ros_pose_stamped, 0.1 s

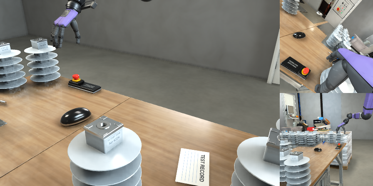R 384 -342 186, 0 0 -100, 100 0 0, 87, tips 15 -2 123, 21 100 120, 4 101 123, -13 100 120, -28 98 100. Base. Camera 1057 486 428, -75 -51 -42, -56 83 -1
pose: {position: {x: 0.3843, y: -0.3416, z: 0.1863}, orientation: {x: -0.707, y: -0.707, z: 0.000, w: 0.001}}
gripper: {position: 0.0871}
thumb: {thumb_x: 0.0149, thumb_y: -0.0019, thumb_z: 0.1229}
index: {index_x: 0.0212, index_y: 0.0997, index_z: 0.1203}
middle: {middle_x: 0.0040, middle_y: 0.1007, middle_z: 0.1232}
ring: {ring_x: -0.0125, ring_y: 0.1003, ring_z: 0.1195}
little: {little_x: -0.0284, little_y: 0.0985, little_z: 0.1002}
base: {forward: 0.0000, left: 0.0000, turn_left: 0.000}

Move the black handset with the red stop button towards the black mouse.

pose: {position: {x: 0.3921, y: -0.2963, z: 0.1523}, orientation: {x: -0.704, y: -0.710, z: 0.000, w: 0.001}}
gripper: {position: 0.0758}
thumb: {thumb_x: 0.0149, thumb_y: 0.0001, thumb_z: 0.1229}
index: {index_x: 0.0212, index_y: 0.0977, index_z: 0.1213}
middle: {middle_x: 0.0040, middle_y: 0.0997, middle_z: 0.1232}
ring: {ring_x: -0.0126, ring_y: 0.1003, ring_z: 0.1195}
little: {little_x: -0.0284, little_y: 0.0985, little_z: 0.1004}
